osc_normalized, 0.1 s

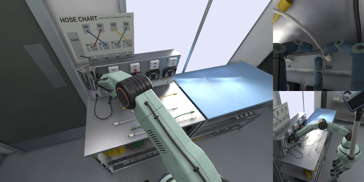R 644 181 56, 26 -33 -91, 83 56 3, 28, tips 0 -22 133, 19 11 133, -19 11 132. Base. Head -15 45. Camera 51 189 695, 68 -18 -71, -26 -97 0

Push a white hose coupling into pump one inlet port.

[-0.125, 0.020, 0.060, 0.017, 0.010, -0.027, 0.60, 0.000, 0.000, 0.000, 0.000, 0.000, 0.000, 0.000, 0.000, 0.000, 0.000, 0.000, 0.000, 0.000, 0.000]
